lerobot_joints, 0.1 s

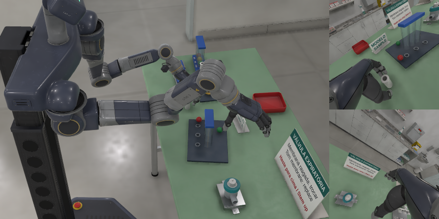R joints -11 87 32 68 -32 -109 -25, 620 -253 1226, 0 0 -100, 100 0 0, 96, tips 15 -12 123, 21 106 124, 4 106 125, -13 107 122, -28 104 102. L joints 82 29 -66 93 57 -74 -22, 465 302 856, -3 -28 -96, -97 24 -4, 46, tips 15 -16 124, 24 -77 125, 6 -77 125, -10 -40 66, -21 -39 60. Torso joints 605. Base. Camera 409 -1283 2204, -2 75 -66, 100 2 0
{"right_j1.pos": -11.0, "right_j2.pos": 87.4, "right_j3.pos": 31.5, "right_j4.pos": 68.2, "right_j5.pos": -31.7, "right_j6.pos": -108.6, "right_j7.pos": -24.7, "right_grip.pos": 100, "right_thumb_x.pos": 15.0, "right_thumb_y.pos": -12.0, "right_thumb_z.pos": 123.1, "right_index_x.pos": 21.1, "right_index_y.pos": 105.6, "right_index_z.pos": 124.2, "right_middle_x.pos": 3.9, "right_middle_y.pos": 106.2, "right_middle_z.pos": 125.3, "right_ring_x.pos": -12.5, "right_ring_y.pos": 106.7, "right_ring_z.pos": 121.6, "right_little_x.pos": -28.2, "right_little_y.pos": 104.4, "right_little_z.pos": 102.2, "left_j1.pos": 82.4, "left_j2.pos": 29.2, "left_j3.pos": -66.4, "left_j4.pos": 92.6, "left_j5.pos": 57.4, "left_j6.pos": -73.8, "left_j7.pos": -21.8, "left_grip.pos": 48, "left_thumb_x.pos": 15.2, "left_thumb_y.pos": -16.4, "left_thumb_z.pos": 124.4, "left_index_x.pos": 24.0, "left_index_y.pos": -76.9, "left_index_z.pos": 125.4, "left_middle_x.pos": 6.0, "left_middle_y.pos": -77.2, "left_middle_z.pos": 125.2, "left_ring_x.pos": -9.8, "left_ring_y.pos": -40.5, "left_ring_z.pos": 66.3, "left_little_x.pos": -21.1, "left_little_y.pos": -38.7, "left_little_z.pos": 59.9, "t1.pos": 604.9, "forward.pos": 0.0, "left.pos": 0.0, "turn_left.pos": 0.0}

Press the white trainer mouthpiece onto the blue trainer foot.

{"right_j1.pos": -11.0, "right_j2.pos": 87.3, "right_j3.pos": 31.5, "right_j4.pos": 68.3, "right_j5.pos": -31.7, "right_j6.pos": -108.6, "right_j7.pos": -24.7, "right_grip.pos": 100, "right_thumb_x.pos": 14.9, "right_thumb_y.pos": -11.9, "right_thumb_z.pos": 123.1, "right_index_x.pos": 21.1, "right_index_y.pos": 105.6, "right_index_z.pos": 124.3, "right_middle_x.pos": 3.9, "right_middle_y.pos": 106.2, "right_middle_z.pos": 125.3, "right_ring_x.pos": -12.6, "right_ring_y.pos": 106.7, "right_ring_z.pos": 121.6, "right_little_x.pos": -28.2, "right_little_y.pos": 104.3, "right_little_z.pos": 102.2, "left_j1.pos": 82.7, "left_j2.pos": 28.2, "left_j3.pos": -69.7, "left_j4.pos": 97.6, "left_j5.pos": 48.2, "left_j6.pos": -73.2, "left_j7.pos": -19.5, "left_grip.pos": 47, "left_thumb_x.pos": 15.2, "left_thumb_y.pos": -16.5, "left_thumb_z.pos": 124.4, "left_index_x.pos": 24.0, "left_index_y.pos": -76.9, "left_index_z.pos": 125.4, "left_middle_x.pos": 6.0, "left_middle_y.pos": -77.3, "left_middle_z.pos": 125.2, "left_ring_x.pos": -9.8, "left_ring_y.pos": -40.5, "left_ring_z.pos": 66.3, "left_little_x.pos": -20.9, "left_little_y.pos": -38.6, "left_little_z.pos": 59.9, "t1.pos": 605.2, "forward.pos": -0.2, "left.pos": 0.1, "turn_left.pos": 0.0}
